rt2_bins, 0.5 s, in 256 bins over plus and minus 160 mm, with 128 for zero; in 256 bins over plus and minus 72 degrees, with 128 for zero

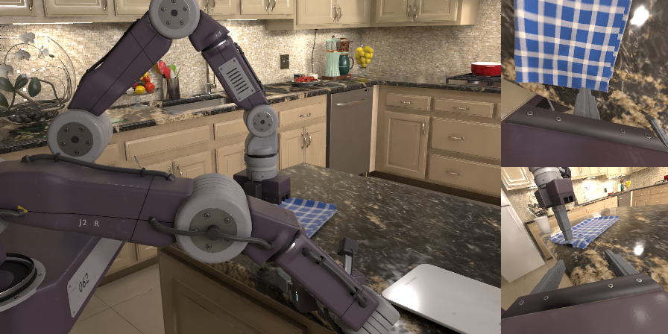R 483 108 33, -23 94 -26, 97 24 0, 88. L 404 237 42, 0 0 -100, 85 -53 0, 0. Camera 410 -694 480, -3 96 -28, 100 2 -3

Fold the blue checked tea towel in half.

0 128 128 128 128 128 128 50 122 125 122 128 128 128 165
